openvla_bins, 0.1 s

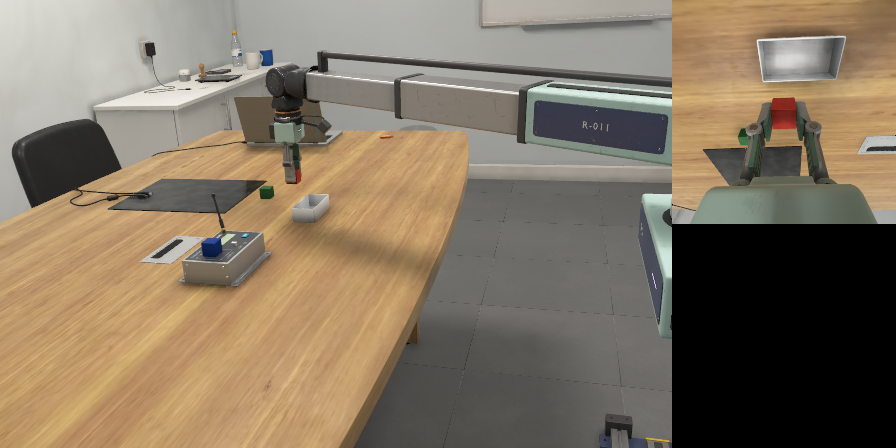R -106 -124 1716, 6 94 34, -30 34 -89, 28. Base. Camera 551, -7 -94 -34

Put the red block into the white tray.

135 133 123 128 128 128 49 128 128 128
